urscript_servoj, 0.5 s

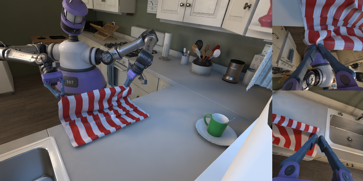R joints 103 6 -93 91 56 -45 -122, 546 177 1084, 58 64 -51, 74 -68 0, 1. L joints 12 121 -18 105 146 -91 67, 309 450 1061, -20 -44 -88, 91 -42 0, 2. Torso joints 188. Camera 1100 587 1471, -87 -9 -49, -14 99 7
servoj([1.7950, 0.0988, -1.6296, 1.5800, 0.9711, -0.7822, -2.1282]) # right
rq_move(251) # right
servoj([0.2151, 2.1180, -0.3119, 1.8273, 2.5481, -1.5811, 1.1632]) # left
rq_move(250) # left
set_torso([0.188])

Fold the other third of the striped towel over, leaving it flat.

servoj([1.7000, -0.0238, -1.6640, 1.3534, 0.8787, -0.6571, -2.1512]) # right
rq_move(255) # right
servoj([0.2578, 1.9672, -0.3999, 1.6705, 2.5350, -1.5075, 1.3922]) # left
rq_move(254) # left
